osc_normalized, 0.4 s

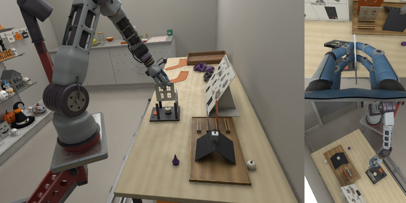R 664 264 239, 45 -24 -86, -41 -91 4, 0, tips 18 -7 146, 18 6 146, -18 6 146, -18 -7 146. Base. Camera 358 -757 702, 18 87 -46, 96 -26 -12

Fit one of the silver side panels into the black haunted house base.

[-0.002, 0.006, -0.034, -0.002, 0.000, -0.006, 1.00, 0.000, 0.000, 0.000, 0.000, 0.000, 0.000, 0.000, 0.000, 0.000, 0.000, 0.000, 0.000, 0.000, 0.000, 0.000]
